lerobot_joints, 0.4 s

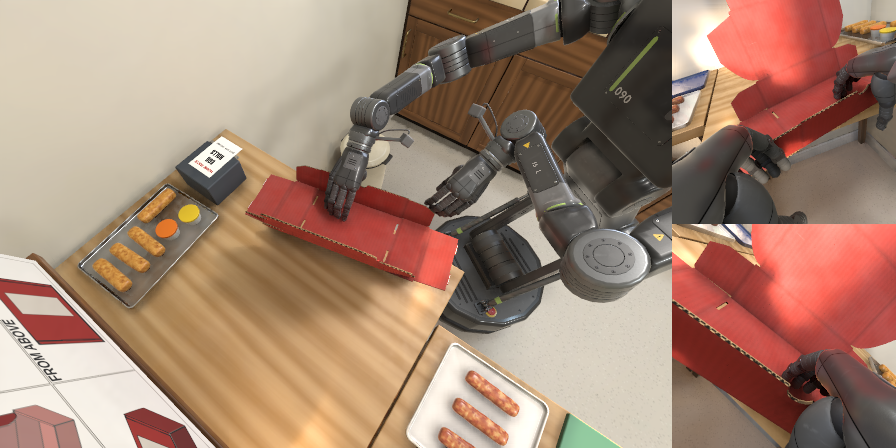R joints 52 28 -51 70 74 -47 -30, 608 -115 865, 15 16 -97, 62 75 22, 85, tips 15 -3 124, 21 97 125, 5 96 125, -12 98 121, -28 98 106. L joints 69 7 -98 111 22 -110 143, 406 -52 902, 33 -25 -91, -78 -62 -11, 45, tips 15 -17 124, 21 -77 125, 4 -77 125, -12 -78 122, -27 -80 109. Torso joints 323. Base. Camera 759 287 1539, -13 -46 -88, -96 29 -1
{"right_j1.pos": 52.1, "right_j2.pos": 28.4, "right_j3.pos": -50.7, "right_j4.pos": 70.3, "right_j5.pos": 73.9, "right_j6.pos": -47.4, "right_j7.pos": -29.6, "right_grip.pos": 88, "right_thumb_x.pos": 14.6, "right_thumb_y.pos": -3.5, "right_thumb_z.pos": 124.3, "right_index_x.pos": 21.3, "right_index_y.pos": 96.7, "right_index_z.pos": 125.4, "right_middle_x.pos": 4.6, "right_middle_y.pos": 95.7, "right_middle_z.pos": 124.8, "right_ring_x.pos": -12.5, "right_ring_y.pos": 97.5, "right_ring_z.pos": 121.4, "right_little_x.pos": -27.9, "right_little_y.pos": 97.7, "right_little_z.pos": 105.8, "left_j1.pos": 69.3, "left_j2.pos": 6.6, "left_j3.pos": -97.7, "left_j4.pos": 110.6, "left_j5.pos": 21.8, "left_j6.pos": -110.0, "left_j7.pos": 143.2, "left_grip.pos": 47, "left_thumb_x.pos": 15.1, "left_thumb_y.pos": -17.0, "left_thumb_z.pos": 124.1, "left_index_x.pos": 20.7, "left_index_y.pos": -76.7, "left_index_z.pos": 125.1, "left_middle_x.pos": 4.3, "left_middle_y.pos": -77.3, "left_middle_z.pos": 125.0, "left_ring_x.pos": -12.2, "left_ring_y.pos": -77.6, "left_ring_z.pos": 121.6, "left_little_x.pos": -27.4, "left_little_y.pos": -80.0, "left_little_z.pos": 109.3, "t1.pos": 322.6, "forward.pos": 0.0, "left.pos": 0.0, "turn_left.pos": 0.0}

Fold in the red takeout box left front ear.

{"right_j1.pos": 52.5, "right_j2.pos": 27.4, "right_j3.pos": -51.9, "right_j4.pos": 68.2, "right_j5.pos": 73.3, "right_j6.pos": -48.8, "right_j7.pos": -29.4, "right_grip.pos": 90, "right_thumb_x.pos": 14.7, "right_thumb_y.pos": -3.4, "right_thumb_z.pos": 124.4, "right_index_x.pos": 21.5, "right_index_y.pos": 96.8, "right_index_z.pos": 125.4, "right_middle_x.pos": 2.6, "right_middle_y.pos": 98.8, "right_middle_z.pos": 127.4, "right_ring_x.pos": -12.3, "right_ring_y.pos": 96.8, "right_ring_z.pos": 121.8, "right_little_x.pos": -27.8, "right_little_y.pos": 97.1, "right_little_z.pos": 106.5, "left_j1.pos": 69.5, "left_j2.pos": 6.8, "left_j3.pos": -97.4, "left_j4.pos": 110.7, "left_j5.pos": 22.1, "left_j6.pos": -110.1, "left_j7.pos": 142.9, "left_grip.pos": 47, "left_thumb_x.pos": 14.5, "left_thumb_y.pos": -16.0, "left_thumb_z.pos": 123.8, "left_index_x.pos": 20.6, "left_index_y.pos": -76.8, "left_index_z.pos": 125.1, "left_middle_x.pos": 4.3, "left_middle_y.pos": -77.3, "left_middle_z.pos": 124.8, "left_ring_x.pos": -12.2, "left_ring_y.pos": -77.4, "left_ring_z.pos": 121.6, "left_little_x.pos": -27.3, "left_little_y.pos": -80.2, "left_little_z.pos": 109.3, "t1.pos": 322.0, "forward.pos": 0.1, "left.pos": -0.1, "turn_left.pos": 0.0}
